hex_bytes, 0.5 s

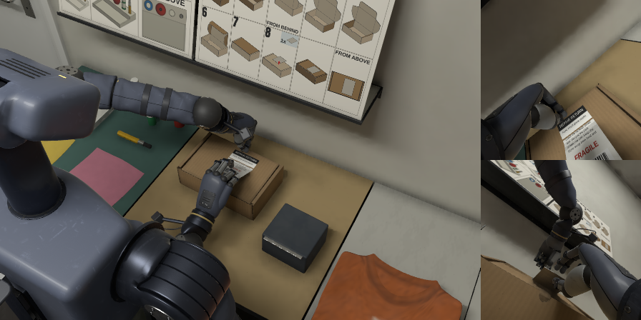R -55 1025 846, 44 32 84, 15 -95 29, 14, tips 15 31 124, 23 60 125, 7 60 125, -10 41 62, -22 40 55. L -7 1050 940, 5 100 -4, -64 0 -77, 0, tips 7 -45 123, 18 -46 124, 6 -43 74, -10 -41 66, -21 -39 59. Base. Camera 1135, -2 76 65, 100 2 0

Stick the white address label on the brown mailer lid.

7A7820610800800800B177FF7878068008718008008698008017F98137FF7FB81F800800800800800800FFF800800800800800800800800800800800800800800800800800800
